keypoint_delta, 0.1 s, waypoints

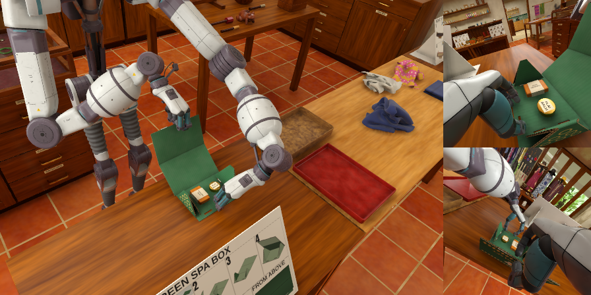R -85 788 936, 8 99 -8, 64 -11 -76, 8, tips 25 32 133, 29 65 134, 8 56 82. L 102 943 746, -25 95 19, 73 6 68, 45, tips 21 -25 153, 30 -90 155, 5 -91 154. Base. Camera 968, 6 68 73, 100 -9 0

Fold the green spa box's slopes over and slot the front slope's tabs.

R481500519500502496512496481t500494500i498515501m500499507 L500512502502499503496499497t500500500i500500500m500498501 B500500500
